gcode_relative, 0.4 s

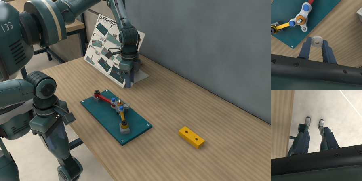R 352 26 153, 0 0 -100, 41 -91 0, 38. L 280 419 144, 0 0 -100, -41 91 0, 28. Base. Camera 859 -147 687, -56 58 -59, 72 69 -1

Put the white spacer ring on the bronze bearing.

T2 G91 G1 X1.0 Y-34.5 Z-13.8 A0.1 B0.0 C-16.3 S0.2
